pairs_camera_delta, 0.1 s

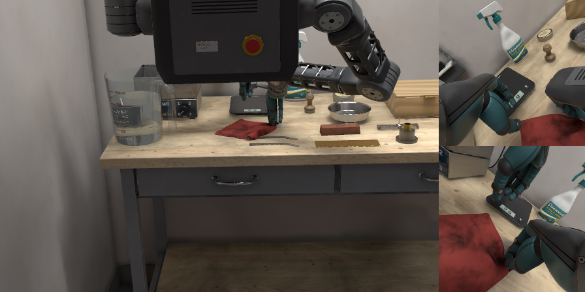R 182 -88 2137, 4 93 35, 0 -36 93, 0, tips 14 38 124, 21 49 125, 4 49 125, -13 47 122. L 94 -177 2175, 4 94 35, -35 34 -87, 28, tips 15 -25 124, 21 -68 125, 4 -68 125, -12 -69 122. Base. Camera 1622, -4 -93 -36

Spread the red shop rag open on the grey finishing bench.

R: position x=+0 y=-1 z=+0 thumb thumb_x=+2 thumb_y=+11 thumb_z=-4 index index_x=-1 index_y=-7 index_z=-2 middle middle_x=+0 middle_y=-1 middle_z=-1 ring ring_x=+0 ring_y=+0 ring_z=+0 | L: position x=+0 y=+31 z=+15 rotation rx=+0.4 ry=+2.5 rz=+0.5 grip=+1 thumb thumb_x=+0 thumb_y=+0 thumb_z=+0 index index_x=+0 index_y=+0 index_z=+0 middle middle_x=+0 middle_y=+0 middle_z=+0 | base forward=+0 left=+0 turn_left=+0.0
